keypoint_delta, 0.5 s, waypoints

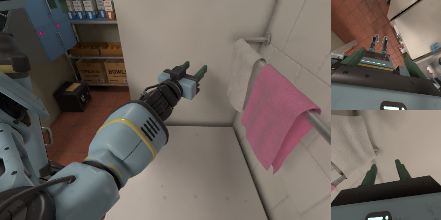R 91 227 481, 59 -13 80, -80 4 59, 52. L -336 71 598, 1 100 -1, 68 -1 -73, 110. Camera 633, -1 64 77, 100 1 0

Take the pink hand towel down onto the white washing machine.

R520584497538477415568408427 L500500500
